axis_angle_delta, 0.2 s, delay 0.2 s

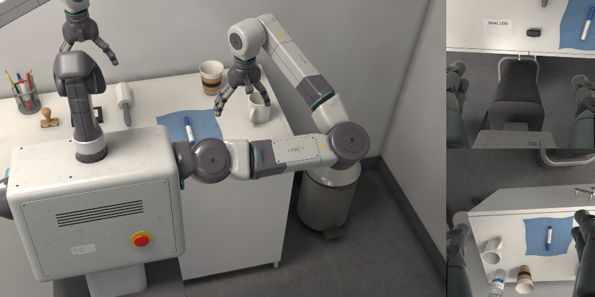R 337 -417 1094, 0 0 -100, 0 100 0, 126, tips 0 -75 146, 12 74 147, -12 74 147. L 490 -4 1196, 0 0 -100, 0 -100 0, 126, tips 0 75 145, 12 -74 147, -12 -74 147. Camera -777 -86 2104, 68 -17 -71, -23 -97 1

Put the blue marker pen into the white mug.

right position: 0.3 0.1 -4.3; rotation: -0.15 0.99 0.03 0.6
left position: 0.4 0.1 -4.4; rotation: -0.11 0.99 0.12 0.5
